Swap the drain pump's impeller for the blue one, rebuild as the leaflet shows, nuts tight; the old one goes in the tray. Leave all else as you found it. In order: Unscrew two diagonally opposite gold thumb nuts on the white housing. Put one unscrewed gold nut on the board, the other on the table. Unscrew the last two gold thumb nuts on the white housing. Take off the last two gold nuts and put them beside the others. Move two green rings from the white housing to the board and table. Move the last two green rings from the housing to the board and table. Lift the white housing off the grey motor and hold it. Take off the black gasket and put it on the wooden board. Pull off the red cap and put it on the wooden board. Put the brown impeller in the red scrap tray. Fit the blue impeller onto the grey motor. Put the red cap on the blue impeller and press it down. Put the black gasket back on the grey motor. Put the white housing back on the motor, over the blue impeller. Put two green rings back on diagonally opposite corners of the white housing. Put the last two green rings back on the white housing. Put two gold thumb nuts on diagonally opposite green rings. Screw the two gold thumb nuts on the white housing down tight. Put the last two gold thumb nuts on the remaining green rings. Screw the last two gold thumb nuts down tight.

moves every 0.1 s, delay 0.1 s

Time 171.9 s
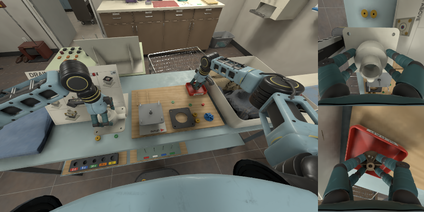C555 R564629383501598520417512446019t518483630i519517630m481517630r481479631e586560300 L441600303500600499485501599060t519538625i519462626m481462623r481538623e380554257 E491554

R500507498 Li499529492m499529490r499471490
R500503498 Li499529492m499529490r499471490
Li499529492m499529490r499471490
Li499529492m499529490r499471490
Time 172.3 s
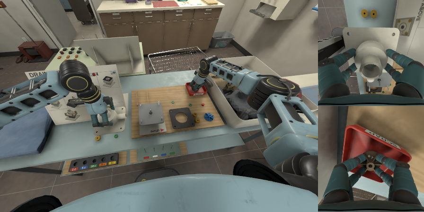C555 R564632383501598521417512446019t518483630i519517630m481517630r481479631e586561300 L441600303500600499485501599060t519538625i519462626m481462623r481538623e380554257 E491554

Li499529492m499529490r499471490
Lt500482497i499529492m499529490r499471490
Rt500508497i499485494m499485494r499520492 Li499529492m499529490r499471490
Rt500503499i500495498m500495498r500507498 Li499529492m499529490r499471490
Rt500499500i500501500m500501500r500499500 Li499529492m499529490r499471490
Rt500497500i500503500m500503500r500497500 Li499529492m499529490r499471490
Rt500495500i500504500m500504500r500495500 Li499529492m499529490r499471490
Rt500492501i500507501m500508501r500494500 Li499529492m499529490r499471490
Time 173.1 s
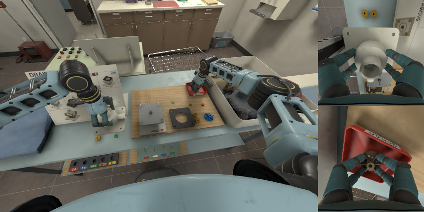C555 R564632383501598521417512446024t518480630i519520630m481519630r481476632e586562300 L441600303500600499485501599060t519538625i519462626m481462623r481538623e380554257 E491554

Rr500496500 Li499529492m499529490r499471490
Rr500498500 Li499529492m499529490r499471490
Li499529492m499529490r499471490
Rr500501499 Li499529492m499529490r499471490
R500498499i500501500 Li499529492m499529490r499471490
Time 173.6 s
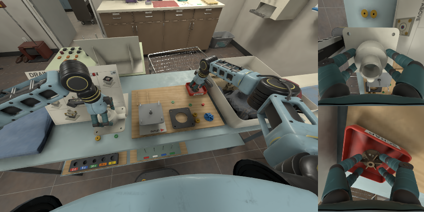C555 R564632383501598521417512446037t518473631i519526631m481526631r481472632e586561300 L441600303500600499485501599060t519538625i519462626m481462623r481538623e380554257 E491554

R500490499e498493503 Li499529491m499529490r499471490
R500480497 Li499529491m499529490r499471490
R501469490498496499500 Li499529492m499529491r499471491
R502465477497492499500 Li499529492m499529491r499471491
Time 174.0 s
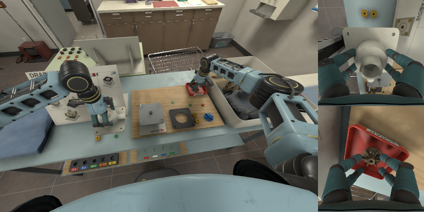C555 R564629383501598521417512446038t518473631i519527631m481526631r481473631e587560300 L441601303500600499485501599059t519538625i519462626m481462623r481538623e380555257 E491554

R506469457495486498500 Li499529492m499529491r499471491
R510478437493481498500 Li499529491m499529490r499471490
R513489424492479497500 Li499529491m499529490r499471490
R514497419491478498500 Li499529492m499529491r499471491
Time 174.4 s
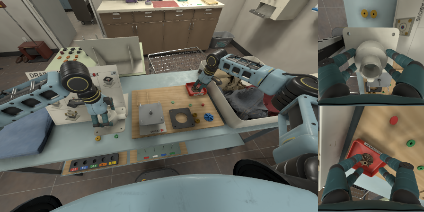C555 R566620368500599516428511432038t518473631i519527631m481527631r481473631e598555293 L441601303500600499485501599059t519538625i519462626m481462623r481538623e380555257 E491554

R513503418490478498500 Li499529492m499529491r499471491
R512506420490478499500 Li499529492m499529491r499471491
R511512426491479499500 Li499529491m499529490r499471490
R510517435492481500500 Li499529491m499529490r499471490
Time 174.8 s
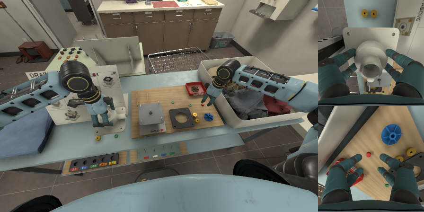C555 R570621341500600507448506415038t518473631i519527631m481527631r481473631e613553277 L441601304500600499485501599060t519538625i519462626m481462623r481538623e380555258 E491554

R508520454493485500500 L500499499501500500500i499529492m499529491r499471491
R505521472495490500500
R502515487
R500508495
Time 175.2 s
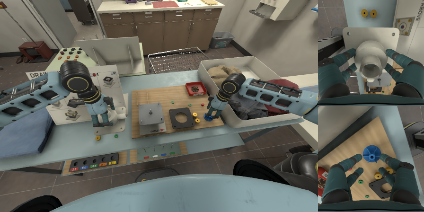C555 R573627326500600501463500407038t518473631i519527631m481527631r481473631e618553267 L441601304500600500485500599060t519538625i519462626m481462623r481538623e380555258 E491554

R500502498499499500500
hold
hold
R501506498500498500500
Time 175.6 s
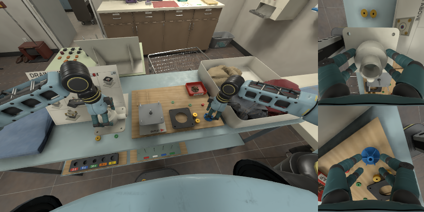C555 R573629325499600499464499407038t518473631i519527631m481527631r481473631e618553267 L441601304500600500485500599060t519538625i519462626m481462623r481538623e380555258 E491554

R502512498500497500500
R502516499
R502514499
R501511499
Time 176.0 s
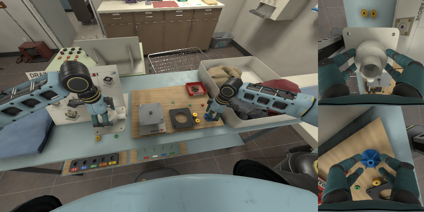C555 R573633325499600499466499406038t518473631i519527631m481527631r481473631e618554268 L441601304500600500485500599060t519538625i519462626m481462623r481538623e380555258 E491554

R501508499
hold
hold
hold
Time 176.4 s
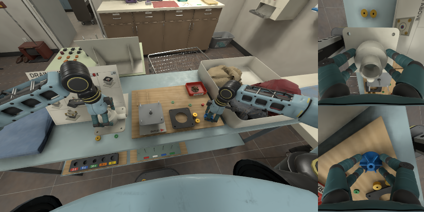C555 R574636325499600499466499406038t518473631i519527631m481527631r481473631e618555268 L441601304500600500485500599060t519538625i519462626m481462623r481538623e380555258 E491554

hold
Rt500512500i500488500m500488500r500511500
R499499499
Rt500512500i500488500m500488500r500511500
Rt500502499i500495498m500495498r500504499
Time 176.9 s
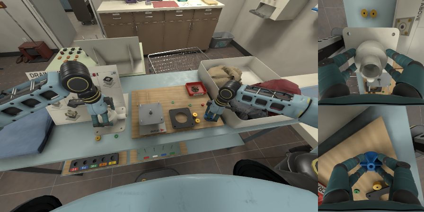C555 R574635325499600499466499406026t518480632i519522632m481521632r481478631e618555268 L441601304500600500485500599060t519538625i519462626m481462623r481538623e380555258 E491554

Rt500506497i500489496m500490496r500508497
Rt500507496i500488495m500488495r500509496
R500498499t500508497i500487495m500487495r500511496
R500495499t500509497i500486495m500486495r500511496
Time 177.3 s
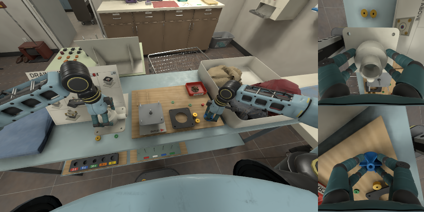C555 R573636325499600499466499406025t518479631i519521631m481520632r481481631e618555268 L441601304500600500485500599060t519538625i519462626m481462623r481538623e380555258 E491554

R500491499t500510496i500485494m500485494r500512495
R500489499t500511496i500484493m500483493r500514495
R500487499t500512496i500482493m500482493r500514495
R500486499t500512496i500481492m500480492r500515494
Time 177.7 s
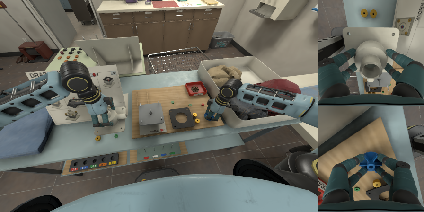C555 R574633325500600499466499406025t518480630i519521631m481521631r481482630e618554268 L441601304500600500485500599060t519538625i519462626m481462623r481538623e380555258 E491554

Rt500513496i500480492m500479492r500517494
R499494499t500514495i500478491m500478491r500518493
Rt500515495i500477490m500477490r500519492
Rt500516494i500476489m500475489r500520491
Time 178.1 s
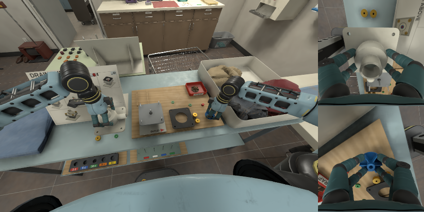C555 R574630325499600499466499406024t519480630i519521631m481521631r481482630e618554267 L441601304500600500485500599060t519538625i519462626m481462623r481538623e380555258 E491554

hold
R500498499t500512496i500482493m500482493r500515494
R498491498t500509497i500486495m500486495r500512496
R495483498
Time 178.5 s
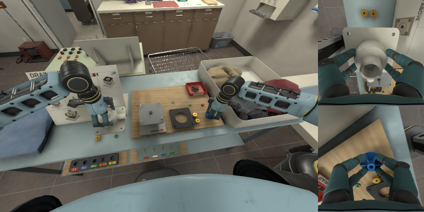C555 R574629325499600499466499406021t518481630i519519630m481518631r481483630e618554267 L441601304500600500485500599060t519538625i519462626m481462623r481538623e380555258 E491554

R486473497
R474466497t501510497e497494510
R460464497i500484494m500484494r500514494e491493521
R449466497500501500500t501512496i500482493m500482493r500516493
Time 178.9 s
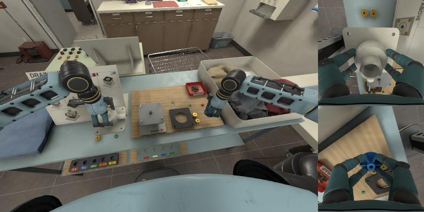C555 R568620325499600500466500406022t518481630i519519630m481518631r481483630e618552267 L441601304500600500485500599060t519538625i519462626m481462623r481538623e380555258 E491554

R441471497t500514495i500480492m500480492r500519492
R437476498i500478491m500479491
R434479497499500501500
R433482497
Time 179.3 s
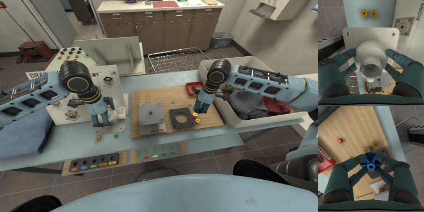C555 R548611324500600500465500406021t518481630i519518630m481518631r481483630e612551279 L441601304500600500485500599060t519538625i519462626m481462623r481538623e380555258 E491554

R432484496499500501500
R433486495e453496541 Lt500482496i499529491m499529491r499471491
R434488494
R435490494500501501500r500519491
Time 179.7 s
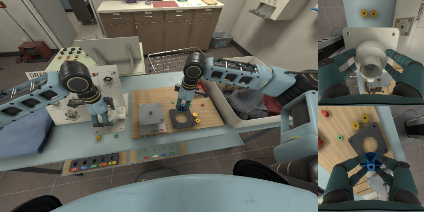C555 R525605323500600498465498406021t518481630i519518630m481518630r481483630e598551294 L441601304500600500485500599059t519538625i519462626m481462623r481538623e380554257 E491554

R434492496
R434495497
R436499498500500501500
R443503497
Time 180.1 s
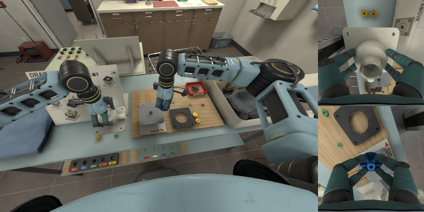C555 R502603322500600498464498407021t518481630i519518630m481518630r481483629e579550305 L441600303500600500485500599059t519538625i519462626m481462623r481538623e380554257 E491554

R457508497500501502500
R473512497500501502500e474503504
R487514498
R496512499
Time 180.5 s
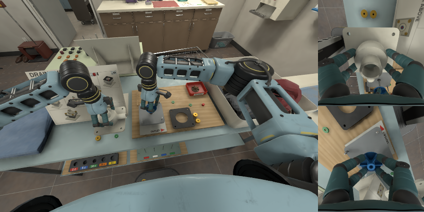C555 R488605321499600497464497407021t518481630i519518630m481518630r481484629e564551308 L441600303500600500485500599059t519538625i519462626m481462623r481538623e381554257 E491554

R500508500
Rt501510497i499486495m499486495r499512495
Ri499486495m499486495r499512495
Ri499486495m499486495r499513495
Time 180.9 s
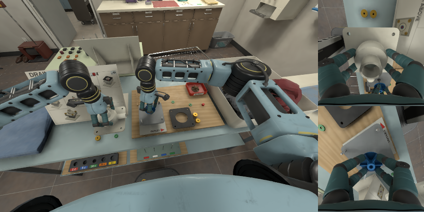C555 R487608321499600497464497407021t518481630i519519631m481518630r481483630e562551308 L441600303500600500485500599059t519538625i519462626m481462623r481538623e381554257 E491554

Ri499485495m499486495r499513495
hold
hold
R502499499
R503500499
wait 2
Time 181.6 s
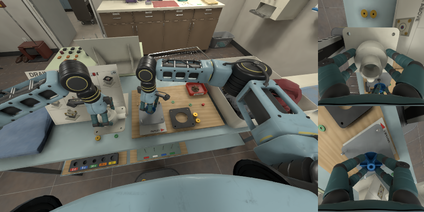C555 R487608321498600497464497407022t518481630i519519631m481518631r481483630e563552308 L441600303500600500485500599059t519538625i519462626m481462623r481538623e381554257 E491554

Ri499485494m499487495r499513495
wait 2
R501499499500500499500i499485494m499487495r499513495
R501499500i499485495m499487496r499513495
R501500500i499485495m499487496r499513495
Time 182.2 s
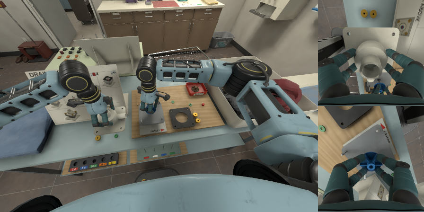C555 R487608321499600497464497407021t518481630i519519631m481518630r481483630e563552308 L441600303500600500485500599059t519538625i519462626m481462623r481538623e381554257 E491554

R501502500i499485495m499487496r499513495
R501504499i499485494m499486495r499513495
R501504499i499485494m499486495r499513495
R501503499i499485494m499486495r499513495
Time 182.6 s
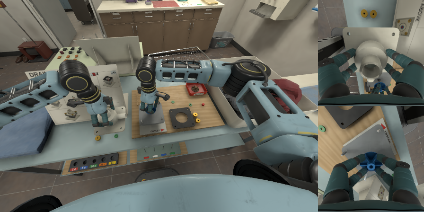C555 R487609321499600497464497407022t518481630i519519631m481519631r481483630e563552308 L441600303500600500485500599059t519538625i519462626m481462623r481538623e381554257 E491554

Ri499485494m499486495r499513495
Ri499485494m499486495r499513495
Ri499485494m499486495r499513495
Ri499485495m498486495r499513495
R501501499i498485495m498486495r499513495
R501507499i498485495m498486495r498513495
